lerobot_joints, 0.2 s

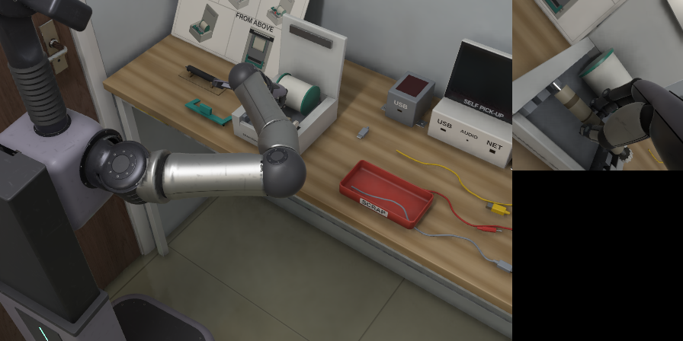R joints 116 72 65 124 -117 -68 65, 482 -216 89, 0 0 -100, 99 -14 0, 10, tips 12 28 104, 20 50 106, 4 51 105, -8 36 47. Torso joints 724. Base. Camera -464 -795 1095, 56 38 -74, 51 -86 -5
{"j1.pos": 115.8, "j2.pos": 72.5, "j3.pos": 65.3, "j4.pos": 124.1, "j5.pos": -117.1, "j6.pos": -67.7, "j7.pos": 65.5, "grip.pos": 12, "thumb_x.pos": 12.1, "thumb_y.pos": 28.2, "thumb_z.pos": 104.3, "index_x.pos": 20.4, "index_y.pos": 50.4, "index_z.pos": 105.7, "middle_x.pos": 4.4, "middle_y.pos": 51.2, "middle_z.pos": 105.0, "ring_x.pos": -8.3, "ring_y.pos": 35.7, "ring_z.pos": 46.7, "t1.pos": 723.9, "forward.pos": 0.0, "left.pos": 0.0, "turn_left.pos": 0.0}

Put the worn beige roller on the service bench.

{"j1.pos": 117.5, "j2.pos": 71.9, "j3.pos": 66.4, "j4.pos": 123.7, "j5.pos": -114.7, "j6.pos": -69.3, "j7.pos": 64.5, "grip.pos": 0, "thumb_x.pos": 15.8, "thumb_y.pos": 55.1, "thumb_z.pos": 91.3, "index_x.pos": 17.4, "index_y.pos": 34.9, "index_z.pos": 99.5, "middle_x.pos": 4.6, "middle_y.pos": 39.1, "middle_z.pos": 99.1, "ring_x.pos": -8.3, "ring_y.pos": 35.9, "ring_z.pos": 46.4, "t1.pos": 724.0, "forward.pos": 0.1, "left.pos": 0.1, "turn_left.pos": 0.0}
